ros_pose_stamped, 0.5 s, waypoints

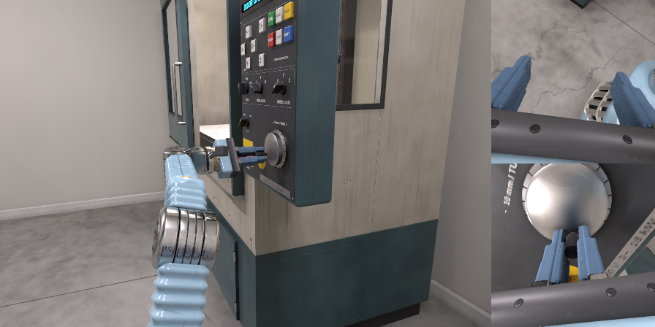R 520 -554 1051, 0 -100 0, -57 0 -82, 16. L 377 282 966, 40 -66 -64, -86 -51 -1, 94. Camera -277 -219 1227, 92 -34 -22, -35 -94 -2
right_pose: {position: {x: 0.5201, y: -0.5543, z: 1.0508}, orientation: {x: 0.212, y: -0.675, z: 0.674, w: 0.212}}
right_gripper: {position: 0.0159}
left_pose: {position: {x: 0.3773, y: 0.2822, z: 0.9657}, orientation: {x: 0.785, y: -0.450, z: 0.373, w: 0.207}}
left_gripper: {position: 0.0940}

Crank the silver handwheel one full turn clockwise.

right_pose: {position: {x: 0.5145, y: -0.5537, z: 1.0926}, orientation: {x: 0.212, y: -0.675, z: 0.674, w: 0.212}}
right_gripper: {position: 0.0128}
left_pose: {position: {x: 0.3768, y: 0.2824, z: 0.9655}, orientation: {x: 0.785, y: -0.450, z: 0.373, w: 0.207}}
